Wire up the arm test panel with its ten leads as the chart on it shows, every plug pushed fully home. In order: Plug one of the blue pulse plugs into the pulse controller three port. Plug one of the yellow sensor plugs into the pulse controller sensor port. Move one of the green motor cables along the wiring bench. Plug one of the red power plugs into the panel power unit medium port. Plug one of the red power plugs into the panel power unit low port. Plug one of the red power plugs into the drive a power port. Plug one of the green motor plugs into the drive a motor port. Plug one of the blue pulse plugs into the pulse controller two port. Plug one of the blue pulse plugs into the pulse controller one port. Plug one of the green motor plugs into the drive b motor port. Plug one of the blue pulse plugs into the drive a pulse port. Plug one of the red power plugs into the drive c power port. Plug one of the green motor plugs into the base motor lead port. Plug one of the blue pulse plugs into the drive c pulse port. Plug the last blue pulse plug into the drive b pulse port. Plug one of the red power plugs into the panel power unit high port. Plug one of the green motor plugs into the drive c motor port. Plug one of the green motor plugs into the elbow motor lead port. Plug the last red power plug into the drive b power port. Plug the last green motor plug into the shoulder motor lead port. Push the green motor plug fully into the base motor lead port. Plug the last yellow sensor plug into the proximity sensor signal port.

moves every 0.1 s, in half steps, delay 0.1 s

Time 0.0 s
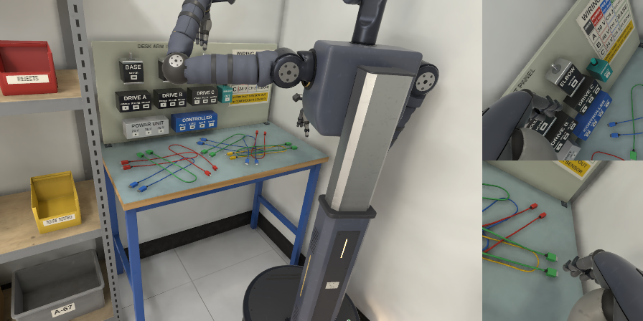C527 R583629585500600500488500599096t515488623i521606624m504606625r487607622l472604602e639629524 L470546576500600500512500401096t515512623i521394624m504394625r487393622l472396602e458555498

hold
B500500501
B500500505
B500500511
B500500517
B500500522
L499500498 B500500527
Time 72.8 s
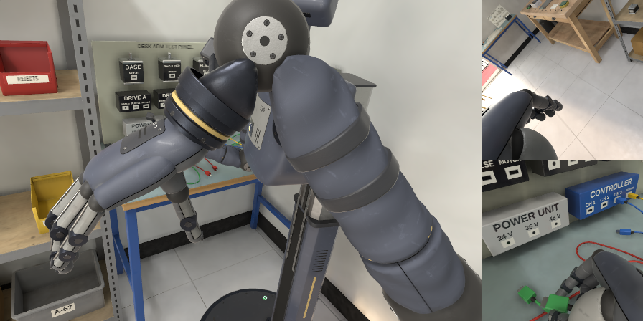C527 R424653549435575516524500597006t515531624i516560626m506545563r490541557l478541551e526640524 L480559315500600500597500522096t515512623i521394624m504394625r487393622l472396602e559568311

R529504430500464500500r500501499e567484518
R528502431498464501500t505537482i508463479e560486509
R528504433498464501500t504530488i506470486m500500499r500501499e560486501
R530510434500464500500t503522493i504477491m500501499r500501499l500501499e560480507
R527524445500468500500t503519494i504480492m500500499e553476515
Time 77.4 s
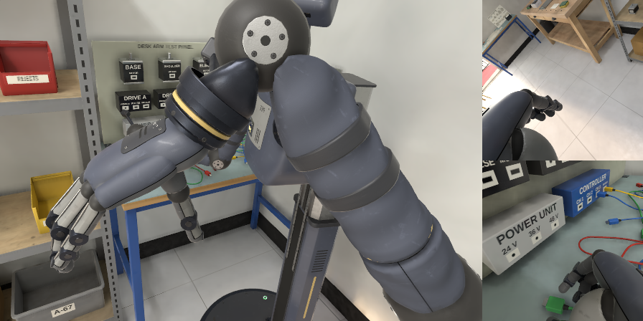C527 R405654559447575541561500579019t515523624i515571625m507543574r490540566l479539560e493638517 L480559315500600500597500522096t515512623i521394624m504394625r487393622l472396602e559568311

R496534524500498500500 L500500500
R498546525
R499546521
R500538515
R500528506
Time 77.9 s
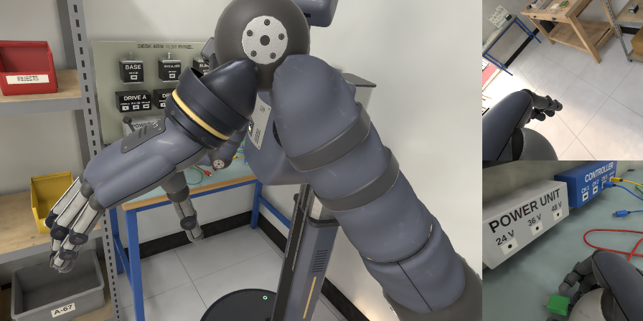C527 R405665564447575540561500580019t515523624i515571625m507543574r490540566l479539560e494638518 L480559315500600500597500522096t515512623i521394624m504394625r487393622l472396602e559568311

R501516502
hold
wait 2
Rt499505500i500496500
hold
hold
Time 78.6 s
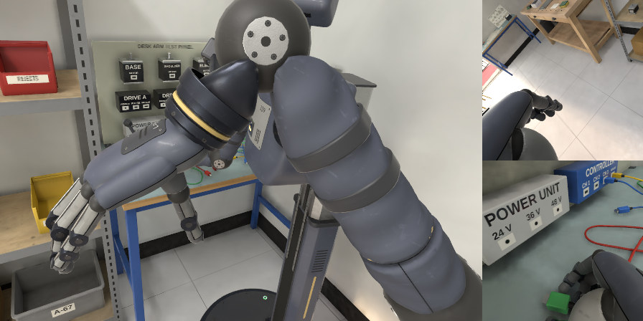C527 R405666564446574540560500580017t516524624i515570625m507543574r490540566l479539560e494638518 L480559314500600500597500522096t515512623i521394624m504394625r487393622l472396602e559568311

Rt499504500i500495500
Rt499504500
Rt499504500i500495500
Rt499504500i500494500
Rt499504500i500494500
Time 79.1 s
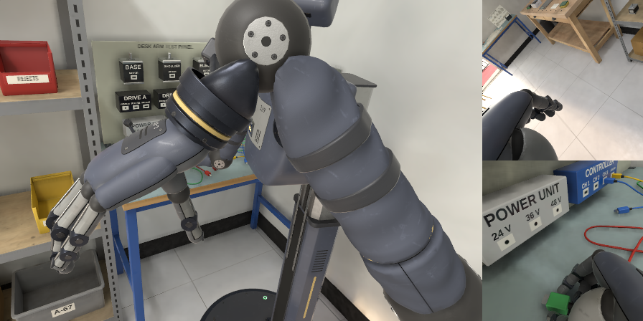C527 R405666565447574541561500580010t516529625i516566626m507543574r490540566l479539560e495638518 L480559314500600500597500522096t515512623i521394624m504394625r487393622l472396602e559568311

Rt499505500i500493500
Rt500507498i501490497
Rt502522492i504475490m500500497r500501498l500501498
Rt504536482i507463480r500500497l501500497
Rt504540479i507461478m500500497
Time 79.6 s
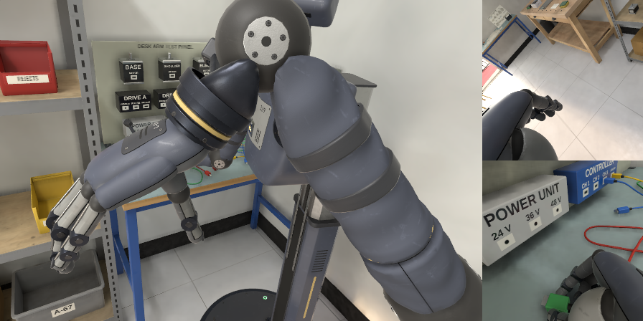C527 R405666564447574540560500580005t517532624i517562626m507543572r490540564l479539558e495638518 L480559314500600500597500522096t515512623i521394624m504394625r487393622l472396602e559568311

Rt504540479i507461477m500500497r500500497l501500497
R500502500500500500500m500500497r500500497
Rm500500497l500500498
R500502500i508460477m500500497r500500497l500500498
hold
R500500500m500500497r500501497l500501498
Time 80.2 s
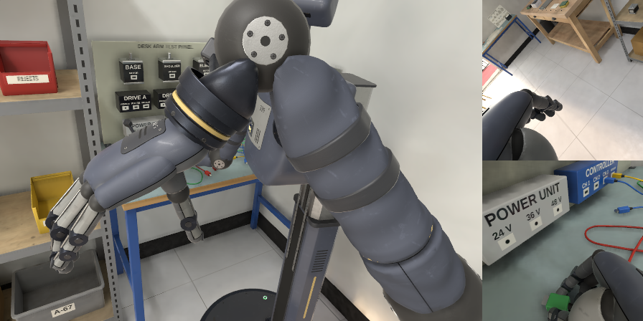C527 R405666564446574540560500580004t516533624i516562626m507544567r490540559l479539554e495638518 L480559314500600500597500522096t515512623i521394624m504394625r487393622l472396602e559568311

hold
Rm500500497l500501498
Rm500501498r499501499
Rt503532485i506467483r500501499
Rt501513496i502486496m500500501l500500501
Rt500499500i500501500r500499501
Rt500498500i499502500r500499501
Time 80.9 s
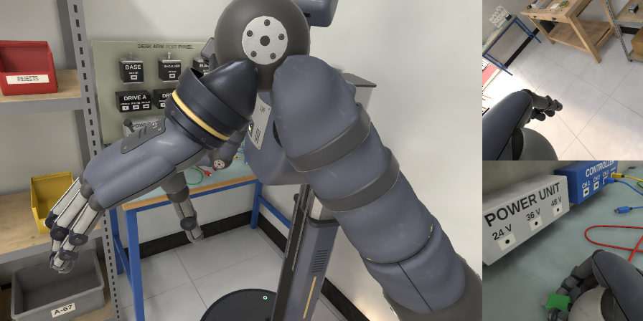C527 R405666564446574540560500580006t516532624i516562626m507544564r490541557l478541552e495638518 L480559315500600500597500522096t515512623i521394624m504394625r487393622l472396602e559568311

Rt500498500i499503500
Rt500497500i499504500
Rt500489500i500511500m500500502r500500502l500500502
Ri500512499r500498503
Rt499494500i500512499m499500507r500500505l501499505
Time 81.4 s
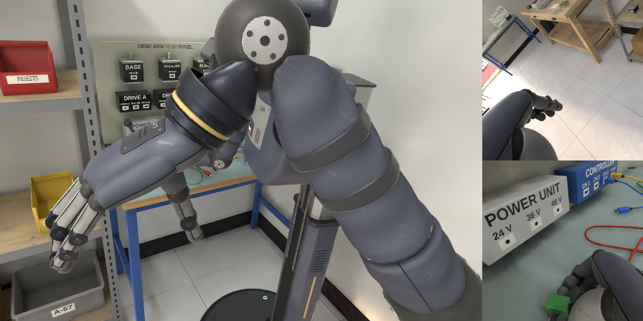C527 R405666564446574540560500580018t516524625i515570626m507544566r490540559l478540554e495638518 L480559314500600500597500522096t515512623i521394624m504394625r487393622l472396602e559568311

Ri500506499r500500504
Ri500498500m499500506r500500503l501499504
Ri500495501m500500503r500500502l500500502
R500498500t499501500r500500502
R498478494l500500501
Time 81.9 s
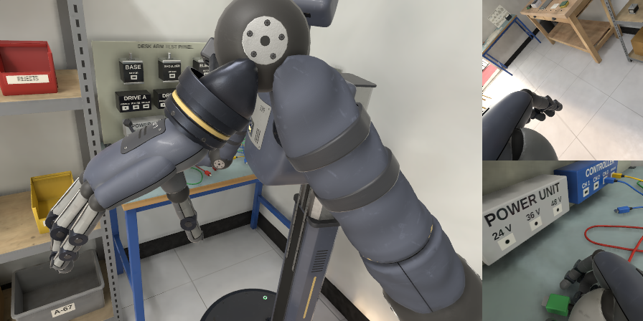C527 R405666564446574540560500580023t516520625i515574625m506543573r490540564l479539559e495638518 L480559314500600500597500522096t515512623i521394624m504394625r487393622l472396602e559568311

R498452486m500500501
R497446474
R497454466
R495472474
R497490490
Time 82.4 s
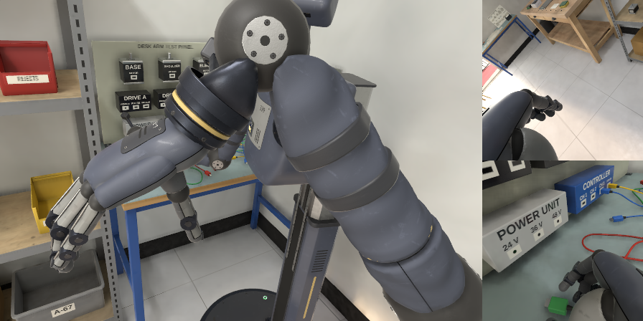C527 R404655558446574540560500580022t515521625i515573626m506543574r490540565l479539560e492638515 L480559314500600500597500522096t515512623i521394624m504394625r487393622l472396602e559568311

hold
hold
R504516514500498500500t500501500i500498500
R506532523500496500500t500505499i500494499m500500499l500500499
R507540527500496500500t500501500i500498500m500501500l501500500
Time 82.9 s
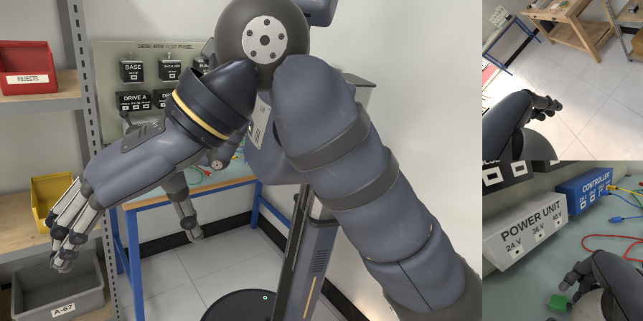C527 R404657560446574540560500580021t515522625i515572626m506543574r490540565l479539560e494638516 L480559314500600500597500522096t515512623i521394624m504394625r487393622l472396602e559568311

R506540521500496500500l501500500
R504536514t500499500m500500501l500500501e509500512
R500526508
R501514504
hold
